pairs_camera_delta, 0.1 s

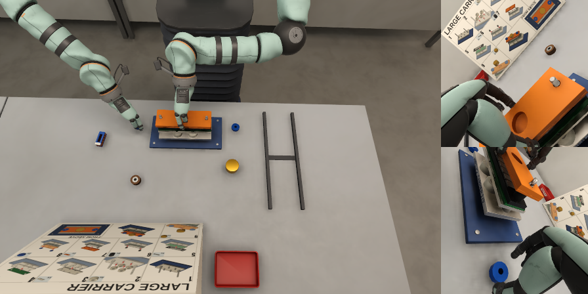R -282 -81 851, -3 39 92, 64 72 -28, 27, tips 13 12 104, 13 66 106, 5 36 63. L -113 -88 781, -2 39 92, 2 -92 39, 34, tips 13 -7 105, 13 -70 106, 6 -38 52. Base. Camera 792, 3 -39 -92

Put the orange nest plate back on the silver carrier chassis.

R: position x=+0 y=+0 z=+0 grip=+1 thumb thumb_x=+0 thumb_y=+0 thumb_z=+0 index index_x=+0 index_y=-1 index_z=+0 middle middle_x=+0 middle_y=+0 middle_z=+0 | L: position x=+0 y=+0 z=+0 grip=-2 thumb thumb_x=-1 thumb_y=+1 thumb_z=+0 middle middle_x=+0 middle_y=+0 middle_z=+1 | base forward=+0 left=+0 turn_left=+0.0
